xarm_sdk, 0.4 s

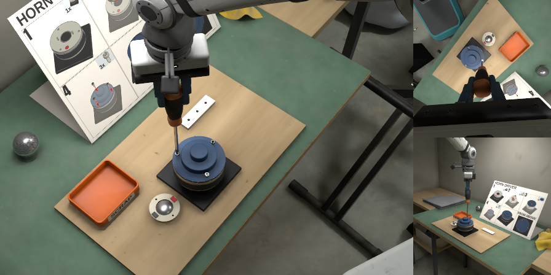R 521 288 256, 0 0 -100, 31 95 0, 29. Camera 0 494 1014, 48 -24 -84, -45 -89 1
arm.set_servo_cartesian([521.3, 288.5, 256.0, -179.8, 0.1, 161.9])
arm.set_gripper_position(221)

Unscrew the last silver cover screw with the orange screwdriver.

arm.set_servo_cartesian([521.1, 288.4, 254.6, -179.8, 0.1, 106.5])
arm.set_gripper_position(3)
